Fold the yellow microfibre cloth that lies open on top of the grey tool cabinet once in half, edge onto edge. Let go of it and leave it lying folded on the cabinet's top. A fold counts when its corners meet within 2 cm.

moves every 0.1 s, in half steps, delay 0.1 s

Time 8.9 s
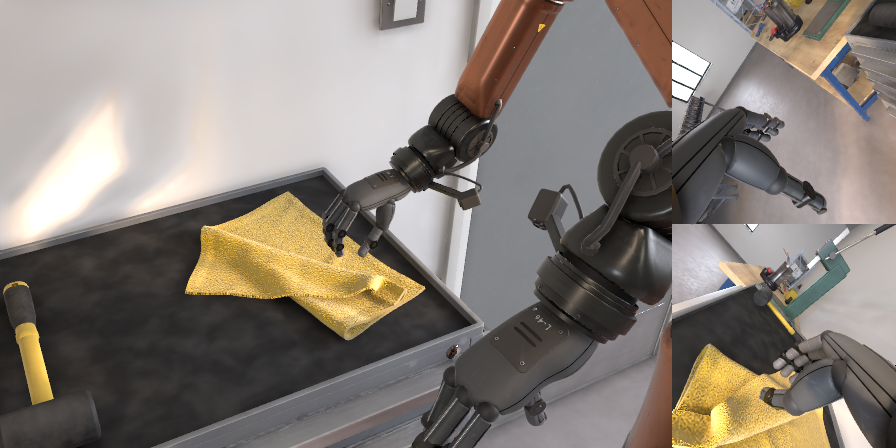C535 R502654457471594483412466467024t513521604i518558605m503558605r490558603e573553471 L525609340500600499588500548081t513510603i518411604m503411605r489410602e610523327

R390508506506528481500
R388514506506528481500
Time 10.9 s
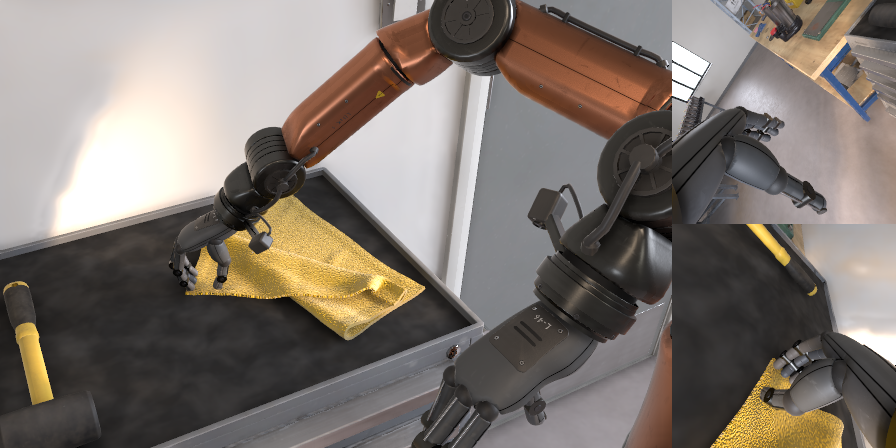C535 R454672460500600500400500503024t512521604i518557605m503557605r490558603e540579460 L525609340500600500588500548081t513510603i518411604m503411605r489410602e610523327

R508510499t501513497i500495499m500498500
R511510501t502518495i500492498m500496499r500496500
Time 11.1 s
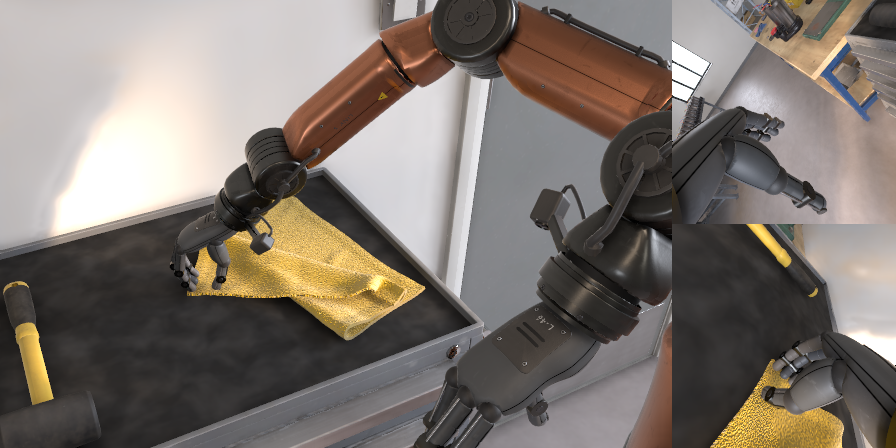C535 R454672460499600500400499502019t512524604i518555605m503555605r490555603e540580461 L525609339500600500588500548081t513510603i518411604m503411605r489410602e610523327

R511510501
R513508500
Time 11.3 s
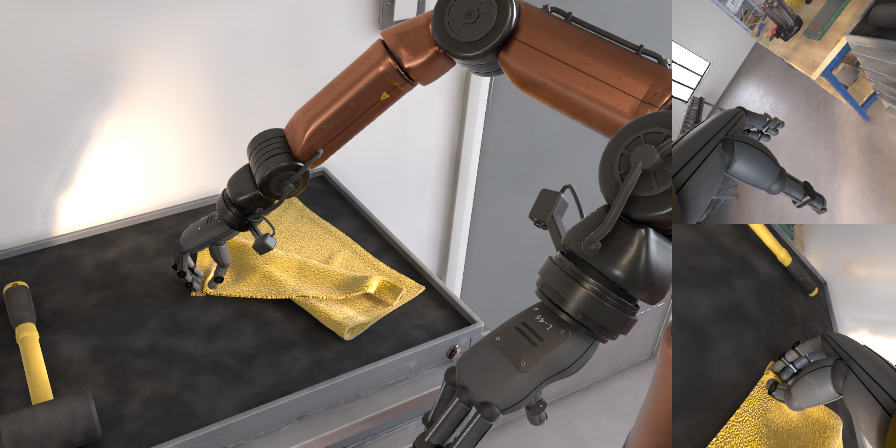C535 R455673460499600500400499502005t513534602i518551604m503553604r490553603e541580461 L525609340500600499588500548081t513510603i518411604m503411605r489410602e610523327

R513508500t501506498i499495499m500497500r500498500
R511508501t501506498r500498500
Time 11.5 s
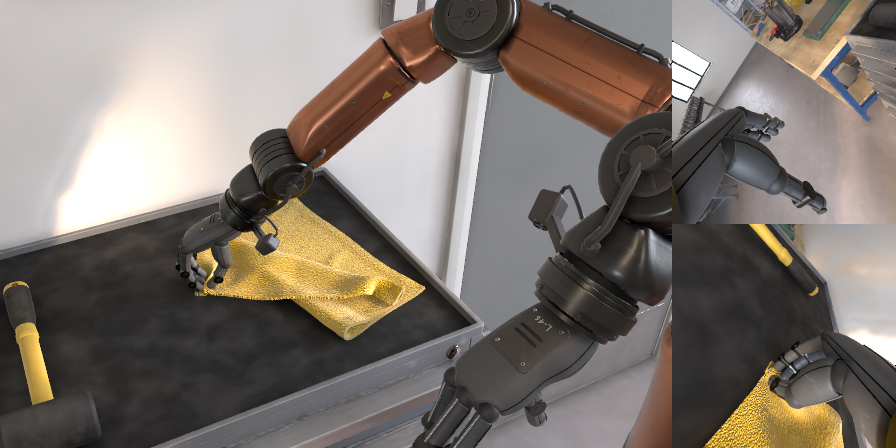C535 R456673460499600500400499502003t513536601i518551604m503552604r490552603e541579461 L525609339500600500588500548081t513510603i518411604m503411605r489410602e610523327

R511508501i499494499r500498500
Rt501507497i500493498m500497499r500498500
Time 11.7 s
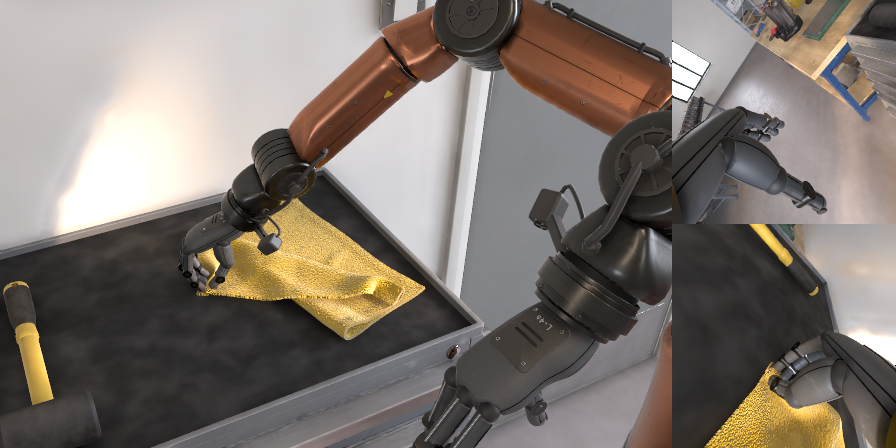C535 R456673460499600500400499502003t513536601i517551604m503551604r490550603e541578461 L525609340500600499588500548081t513510603i518411604m503411605r489410602e610523327

R504508501499500498500r500498500
R504508501t501508497m500497500
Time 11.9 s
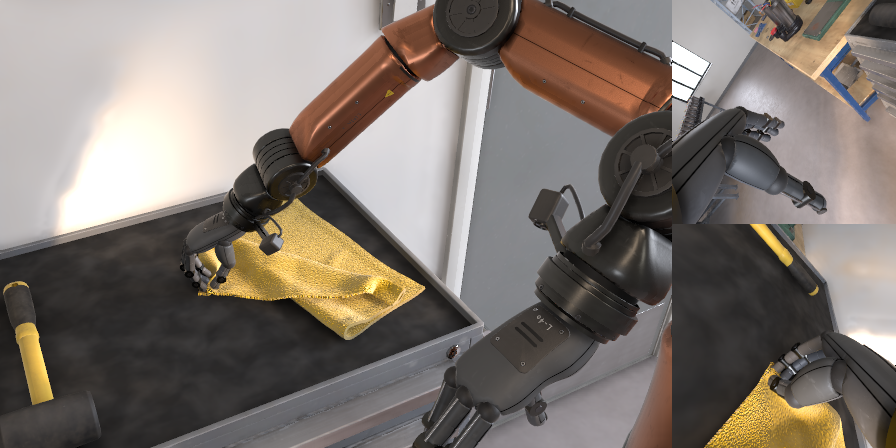C535 R457672460499600500400499502002t513536601i517551604m503551604r490549603e541578461 L525609340500600500588500548081t513510603i518411604m503411605r489410602e610523327

R504506501
R505494502
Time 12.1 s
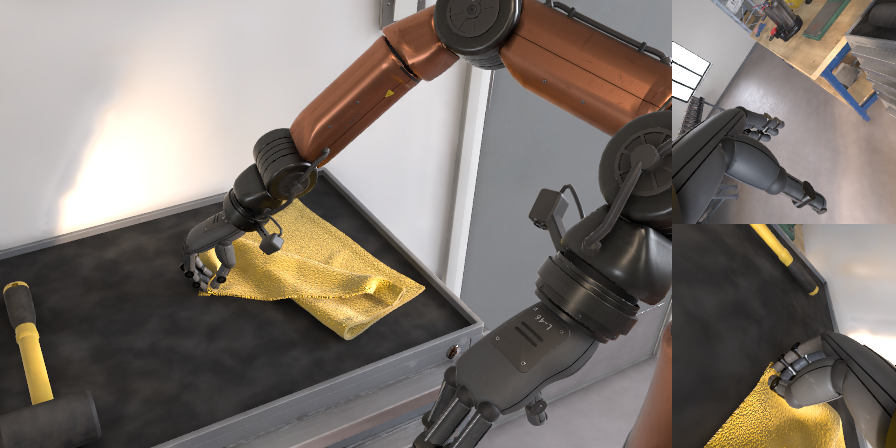C535 R457672460499600500400499502002t514536602i518551604m503550604r490548603e541578461 L525609340500600499588500548081t513510603i518411604m503411605r489410602e610523327

R506482506i500493498m500497499r500499500
R508468512t501508497
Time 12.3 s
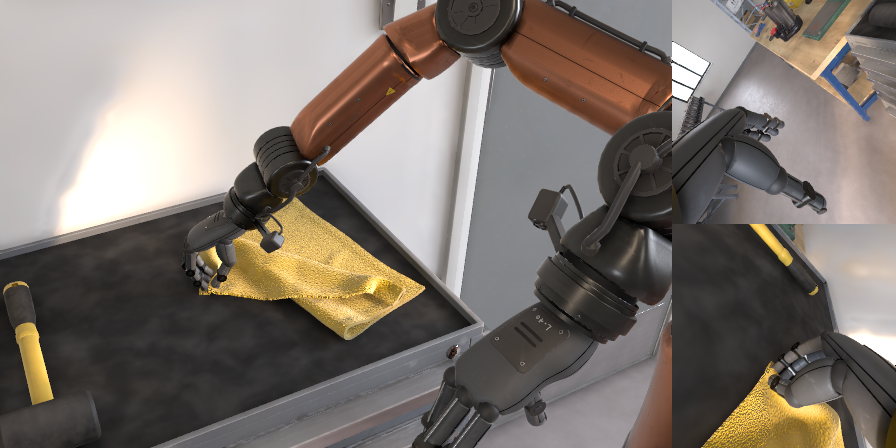C535 R457672461500600500400500502001t514536602i518551604m503549604r490548603e542578461 L525609340500600499588500548081t513510603i518411604m503411605r489410602e610523327

R510464516i499492498r500498500
R506474511
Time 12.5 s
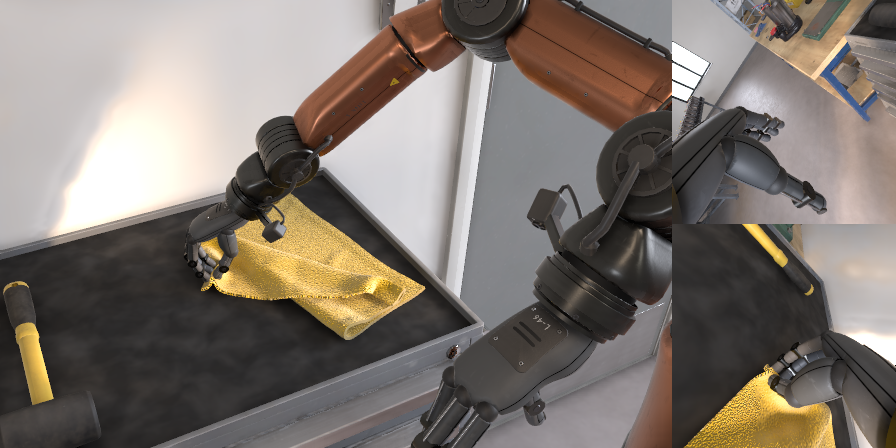C535 R458668462500600500400500502001t514536602i518550604m503549604r490548603e543576463 L525609340500600499588500548081t513510603i518411604m503411605r489410602e610523327

Rt501509497
Rm500497499
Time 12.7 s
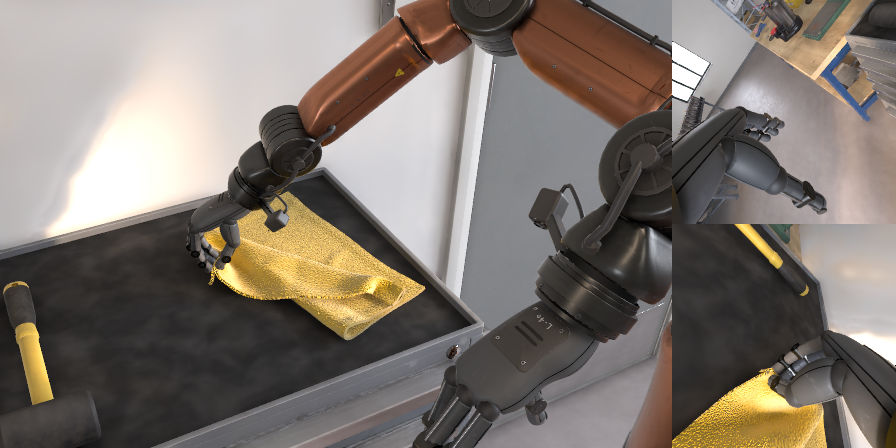C535 R458666463500600500400500502001t513536602i517550605m503549604r490546603e545575464 L525609340500600499588500548081t513510603i518411604m503411605r489410602e610523327

Ri500492497
Rt501510496i500491497
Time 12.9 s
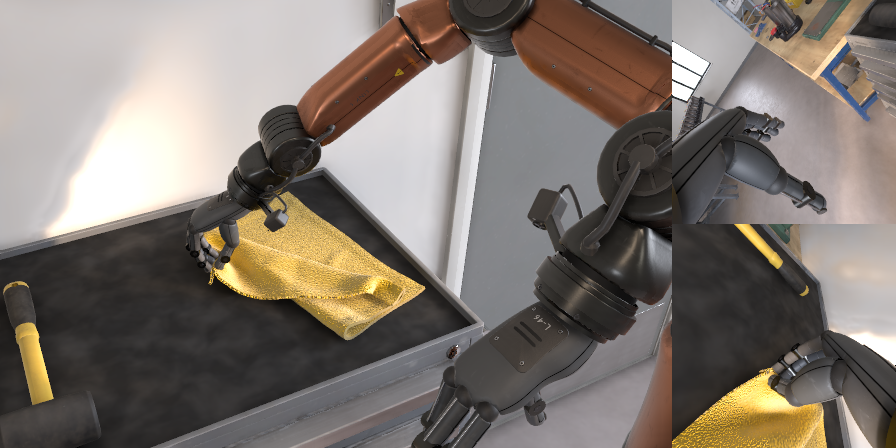C535 R458666463500600500400500502001t513536602i517550605m503549604r490546603e546575464 L525609340500600499588500548081t513510603i518411604m503411605r489410602e610523327

R504492505498502501500r500499500
R512468521492510503500
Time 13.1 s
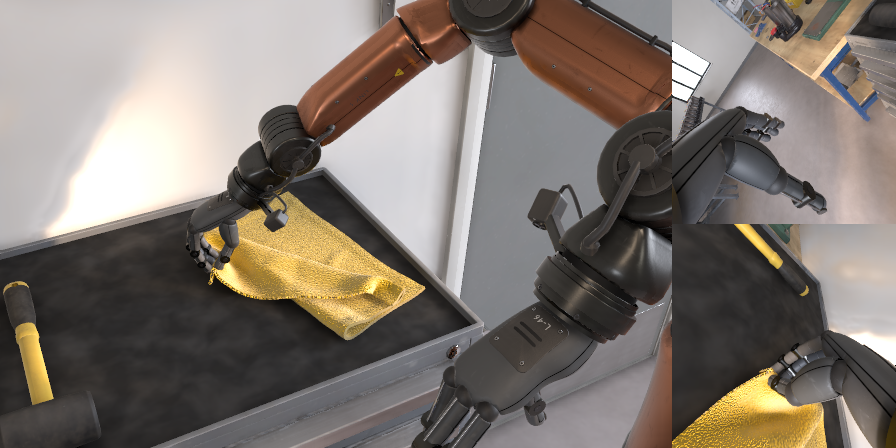C535 R458666463500600500400500502000t513536602i517550605m503549604r490546603e545575464 L525609340500600499588500548081t513510603i518411604m503411605r489410602e610523327

R517446538487518506500
R524436553484524508500
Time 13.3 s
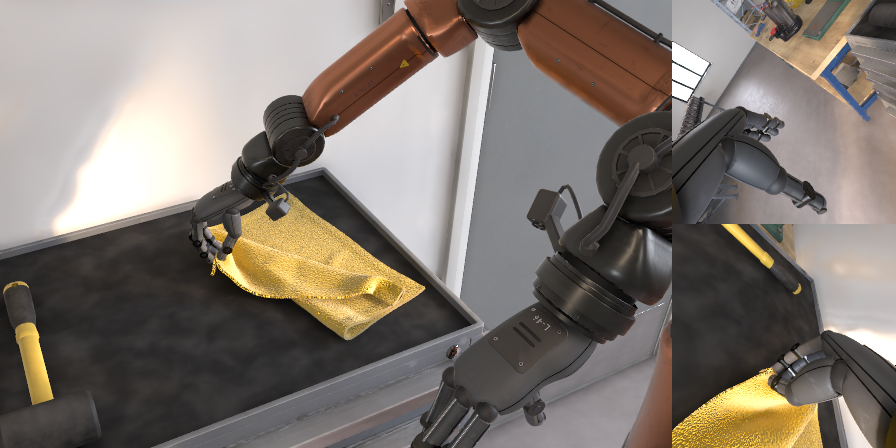C535 R460662466498600497400499507000t513536602i517550605m503549604r490545603e548573466 L525609340500600499588500548081t513510603i518411604m503411605r489410602e610523327

R529438560482526508500
R530448564480528509500e564490538
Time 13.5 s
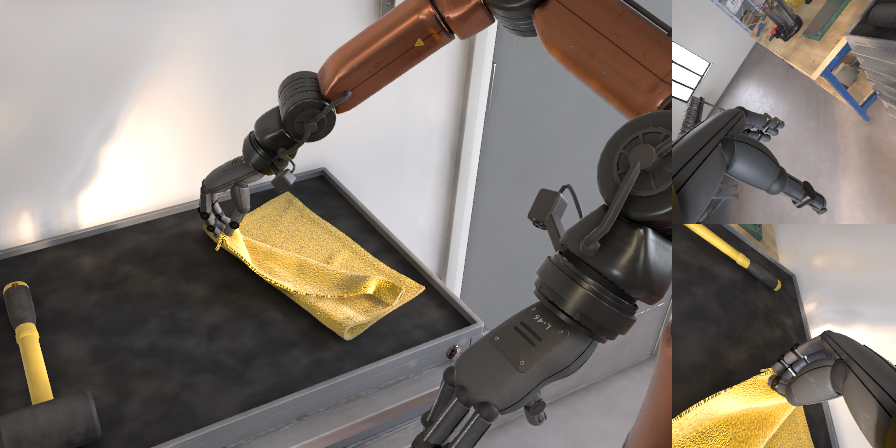C535 R462655472495599491401496517000t513536602i517550605m503549604r490545603e553570469 L525609340500600499588500548081t513510603i518411604m503411605r489410602e610523327

R530460564480528511500m501497499e562502538
R531474566480528511500
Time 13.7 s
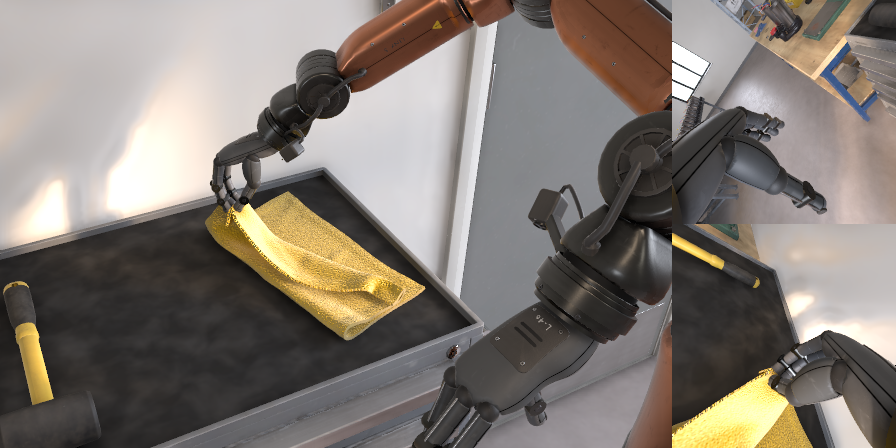C535 R465649479490598484404495527000t513537602i517550605m503549604r490545603e560568473 L525609340500600499588500548081t513510603i518411604m503411605r489410602e610523327

R531484566480528509500
R531498566480528509500
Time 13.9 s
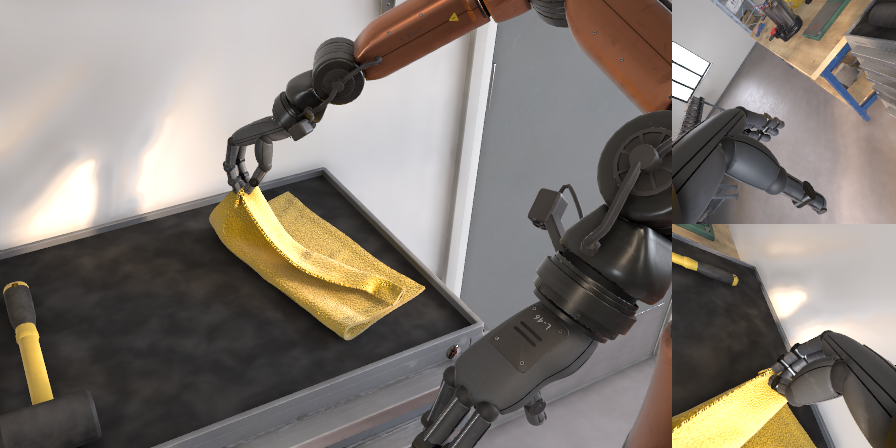C535 R468647486484596478408493538000t513537602i518550605m504549604r490545603e566569476 L525609340500600499588500548081t513510603i518411604m503411605r489410602e610523327

R533510565482528508500
R532524563482528508500
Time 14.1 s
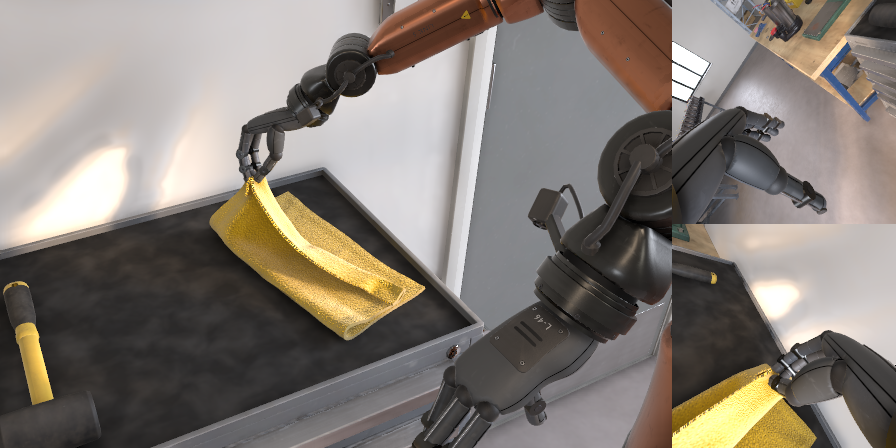C535 R472647493478594473412494548000t513537602i518550605m504549604r490545603e570571479 L525609340500600500588500548081t513510603i518411604m503411605r489410602e610523327

R530536562480528511500
R530550562480528511500
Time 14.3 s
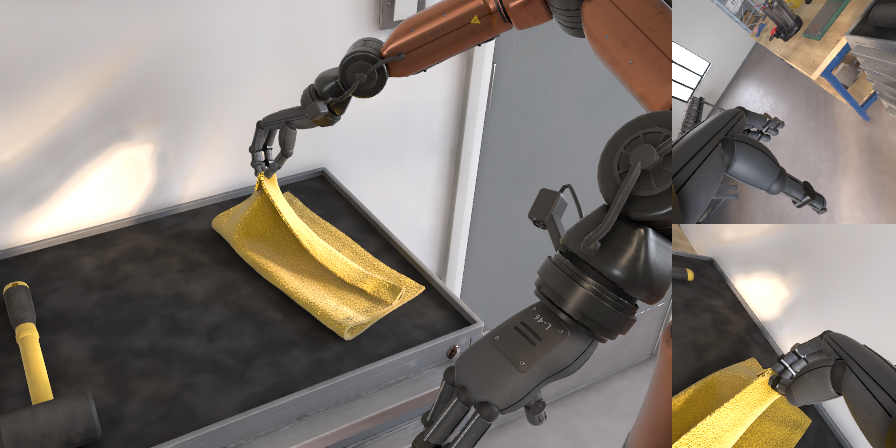C535 R475650499473591469418495557000t513537602i518550605m504549605r490545603e574574482 L525609340500600500588500548081t513510603i518411604m503411605r489410602e610523327

R528558558482526508500
R523560549484524508500
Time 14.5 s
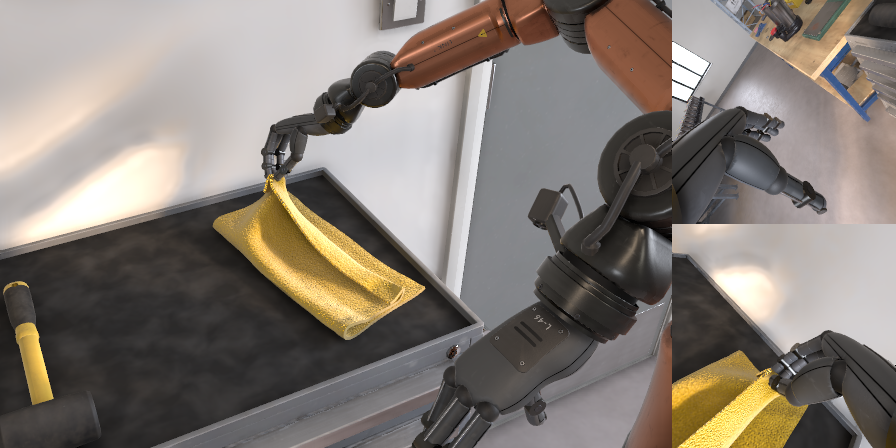C535 R478656506466587466424496565000t512537602i518550605m504549605r490545603e577580485 L525609340500600499588500548081t513510603i518411604m503411605r489410602e610523327

R520558540487520506500
R514548529491516505500
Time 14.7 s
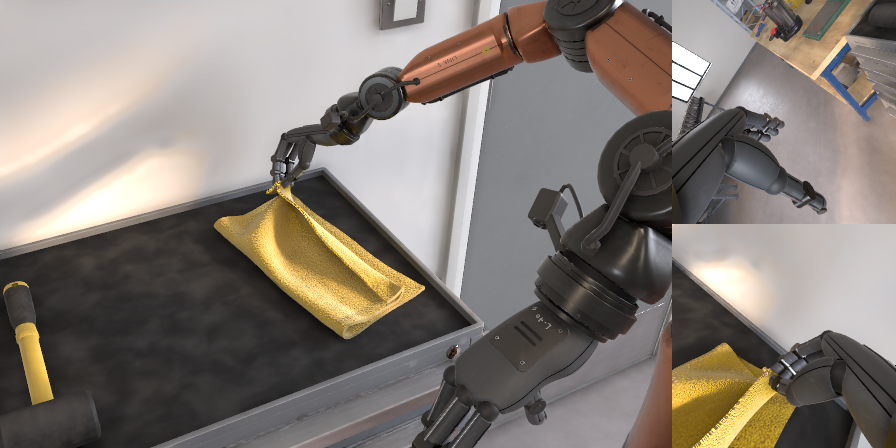C535 R480662511461584464430498572000t512537602i518550605m504549605r490545603e580587486 L525609340500600499588500548081t513510603i518411604m503411605r489410602e610523327

R510534518493512504500
R505518509
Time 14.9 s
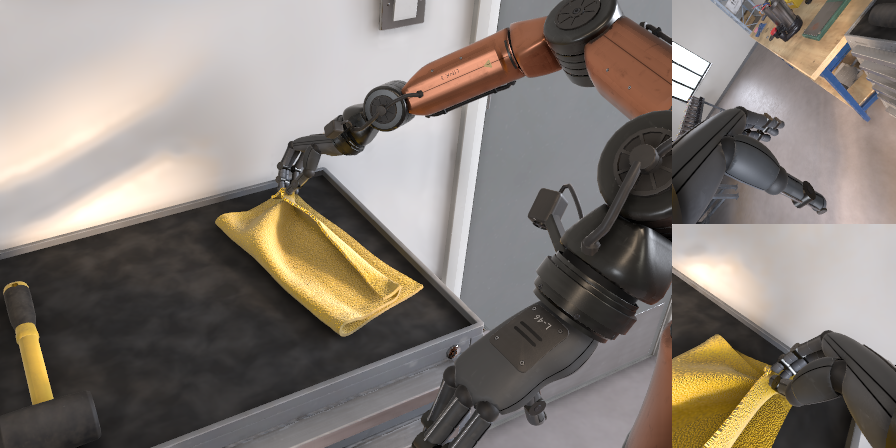C535 R481667514457582463434500575000t512537602i518550605m504549605r490545603e581592487 L525609340500600499588500548081t513510603i518411604m503411605r489410602e610523327

hold
hold
